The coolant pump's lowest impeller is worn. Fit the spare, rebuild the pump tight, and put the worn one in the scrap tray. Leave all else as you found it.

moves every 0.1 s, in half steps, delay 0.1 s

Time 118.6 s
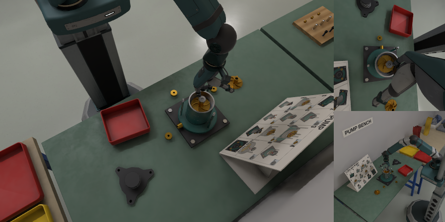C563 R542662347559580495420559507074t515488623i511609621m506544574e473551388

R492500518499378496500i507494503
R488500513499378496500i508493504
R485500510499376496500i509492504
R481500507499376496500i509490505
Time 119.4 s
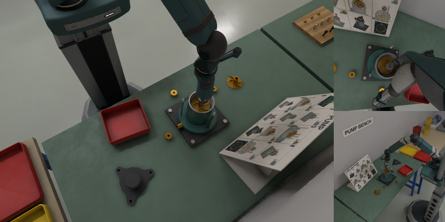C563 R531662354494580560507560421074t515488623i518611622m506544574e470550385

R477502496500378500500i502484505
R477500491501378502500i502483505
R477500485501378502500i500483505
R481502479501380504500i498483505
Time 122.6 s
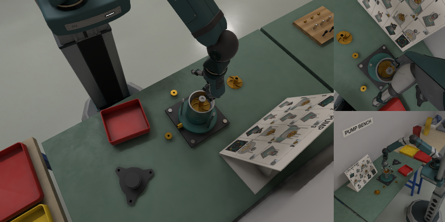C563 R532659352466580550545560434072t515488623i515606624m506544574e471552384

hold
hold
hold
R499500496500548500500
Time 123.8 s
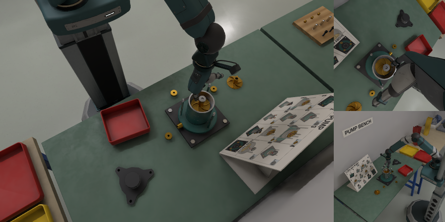C563 R536660350554580527429560464072t515488623i515606624m506544574e468546388

R522512491500610500500
R519508482500570500500
R514502480500518500500
R506500493500454500500
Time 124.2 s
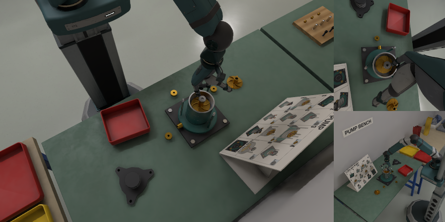C563 R541662347558580484423560522072t515488623i515606623m506544574e472550389

R502500510500406500500
R494500517499384498500i505496502
R489502517499378498500i505495502
R486502514499376498500i506494503
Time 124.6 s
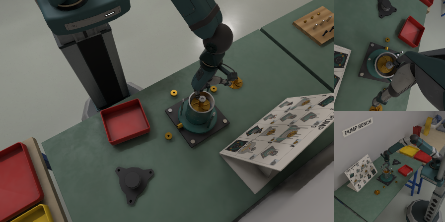C563 R540662350557580516422560479073t515488623i512609622m506544574e471550388

R487500511499376498500i506494503
R484498508499376498500i507493503
R481500505499376498500
R480502503499378498500i506490504
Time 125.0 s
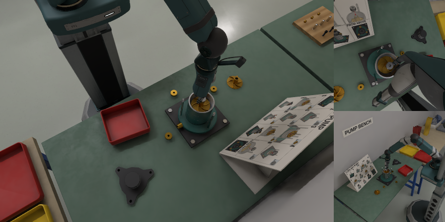C563 R535662354524580556467560427074t515488623i514610622m506544574e470549386

R481502501499378498500i505489504
R480500499499376498500i504488504
R480500497500376500500i503487504
R479500491501376502500i501486504
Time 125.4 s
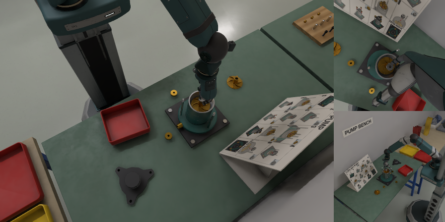C563 R529662353473580553536560429074t515488623i518610622m506544574e470550385

R480500486501378502500i501486504
R483500483501378502500i500486504
R484500480501378502500i500485504
R490500478501378502500i500483504
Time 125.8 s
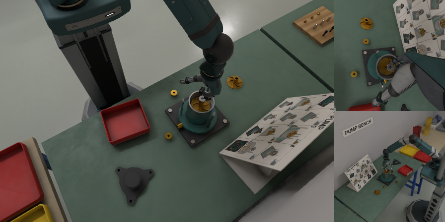C563 R525662348442580512579559483073t515488623i519609623m506544574e471552384

R493500477501378502500i499481505
R498500473501380502500
R502500471501380502500
R509500473501380502500i496482504
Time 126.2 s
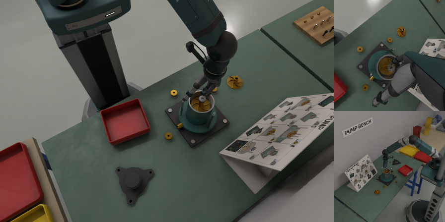C563 R526662342454580461562560550073t515488623i520608623m506544574e473553385

R515500477500380500500
R525500480500380500500i494484503
R534500487499378498500
R536500495499380498500i494487502
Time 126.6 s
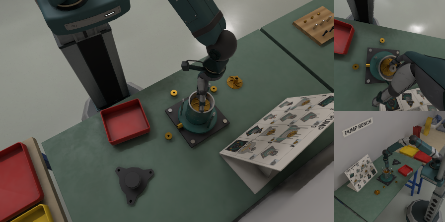C563 R530662338499580440499560580070t515488623i520603625m506544574e473553385

R531498497499396496500i493487502
R501496485499478496500
R469492475497568497500
R457488493497610499500i495491501
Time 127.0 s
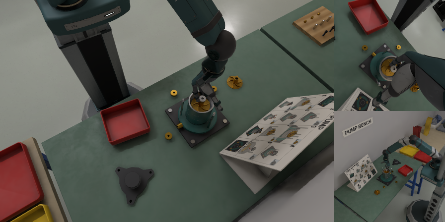C563 R534662336533580451454559566068t515488623i517599626m506544574e472553385

R458488518500620500500i500509498
R468488534500620500500i502514497
R483492539500620500500i503514497
R496496540500620500500
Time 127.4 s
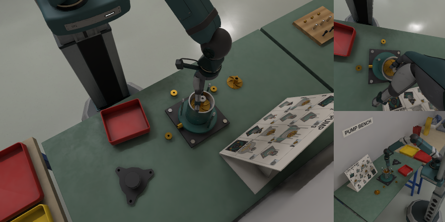C563 R525660338485580442520560577068t515488623i513598625m506543574e470549386

R506498538500620500500
R515498533500620500500
R518498525500610500500
R513500512500570500500
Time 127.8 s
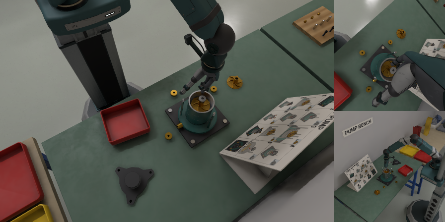C563 R524659348445580475573560533072t515488623i515605623m506543574e471550387

hold
R500500500500504500500
hold
hold
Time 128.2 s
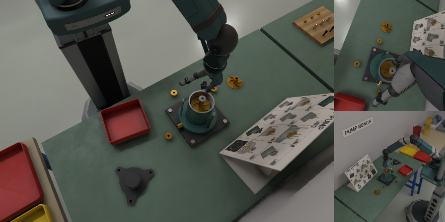C563 R525659350440580493579560509072t515488623i515605623m506543574e472551387

R510500503500548500500
R520500503500598500500
R523502498500616500500
R519502493500618500500
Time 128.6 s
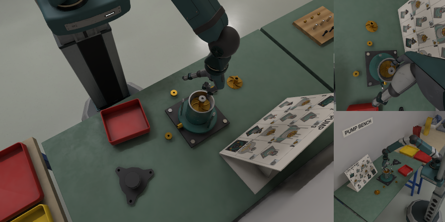C563 R528659352443580521575560473072t515488623i515605623m506543574e472552386

R512500491500620500500
R507498491499620498500
R503498490499618498500
R502500493500618500500
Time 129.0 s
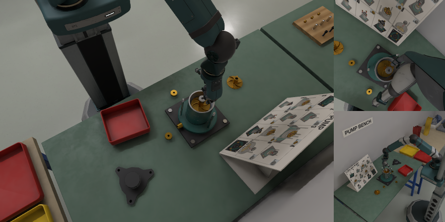C563 R532659351480580557526560424072t515488623i515605623m506543574e471552384

R499500498500618500500
R501500502500618500500
R501500504500618500500
R505502507500618500500
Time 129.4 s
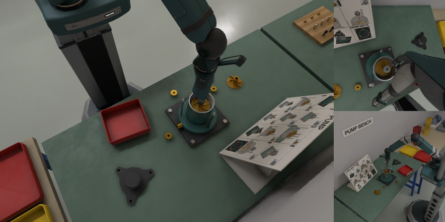C563 R534659351531580551458560432072t515488623i515605623m506543574e468548385

R509506507500620500500
R512510504500620500500
R518512497500618500500
R524512489500610500500
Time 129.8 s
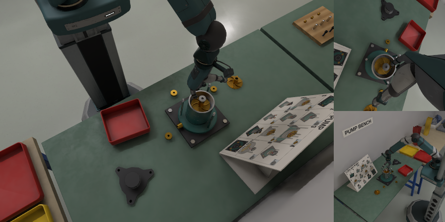C563 R538661350560580508421560490072t515488623i515605623m506543574e469546389

R521508481500570500500
R516504481500518500500
R506500493500454500500
R502500510500406500500i502497502
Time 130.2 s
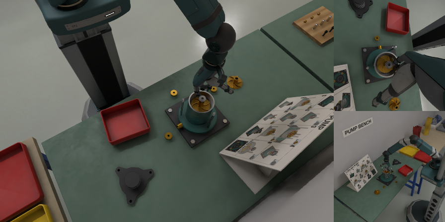C563 R542662346558580486422560518074t515488623i513609622m506543574e473551389

R496500517499384498500i504495503
R489498517499378498500i505493503
R486500514499376498500
R487502511499376498500i506492504
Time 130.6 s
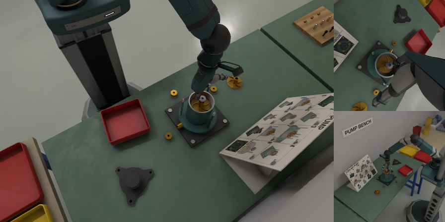C563 R539662352549580534433560456073t515488623i512609622m506543574e471549388

R486500508499376496500i506493503
R484500504499376496500i507493503
R482500503499376498500i507491504
R482500503499378498500i506489504
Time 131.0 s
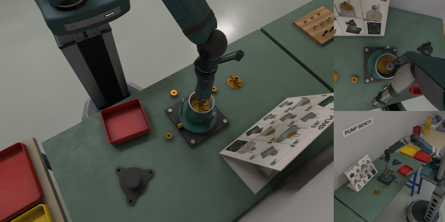C563 R533662354505580560493560421073t515488623i515609622m506543574e470549386

R480502499499378498500
R477502496500376500500i502488504
R477502491501376502500i501488504
R478502487501378502500i501488504
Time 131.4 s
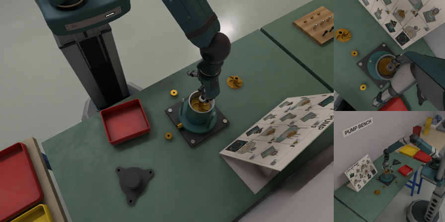C563 R527662352457580541559559445073t515488623i520609623m506543574e470551384

R481500484501380502500i500487504
R485500482501378502500i498487503
R490502480501378504500i496486503
R495500476501378504500i496486503
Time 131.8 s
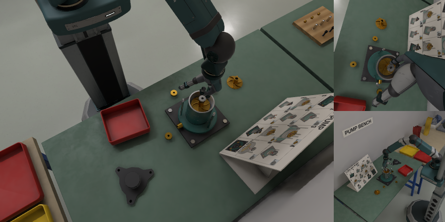C563 R525662346441580491580559510072t515488623i520607623m506543574e472552385

R498500473501380502500i498487503
R505500473501380502500i497486503
R510500475501380502500
R516500475500380500500i497483504
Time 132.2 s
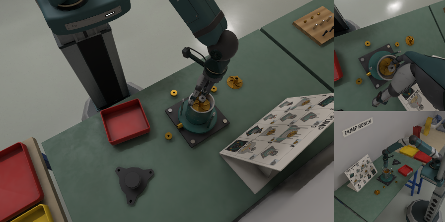C563 R527662340469580449542560568073t515488623i517608623m506543574e473553385

R522500479500380500500i497482504
R526500484499378498500
R531500491499378498500
R525498493499396498500
